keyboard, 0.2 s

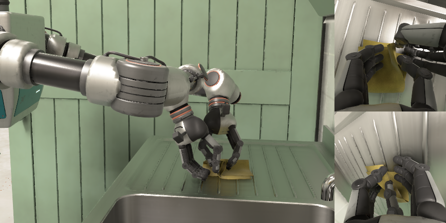R 112 356 1127, 45 88 -17, -83 48 27, 14, tips 0 -17 145, 23 15 147, 0 15 147, -23 15 146. L 147 342 1161, -1 82 -57, -100 -2 -1, 28, tips 0 24 145, 23 -22 147, 0 -22 147, -23 -22 147. Base. Camera 380, 0 18 98, 100 -1 0

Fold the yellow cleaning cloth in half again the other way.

R> ring 0 -1 1 L> w1 x1
